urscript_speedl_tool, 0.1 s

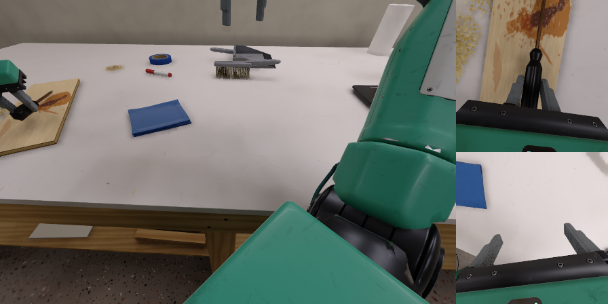R 41 61 568, 0 100 0, 74 0 67, 110. L -543 242 435, -15 93 34, 91 0 41, 29. Camera 306, 0 68 74, 100 0 0

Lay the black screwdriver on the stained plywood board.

speedl(in_tool([0.000, 0.000, 0.000, 0.00, 0.00, 0.00]), a=5) # right
rq_move(0) # right
speedl(in_tool([-0.011, 0.003, 0.023, 0.00, 0.00, 0.00]), a=5) # left
rq_move(254) # left
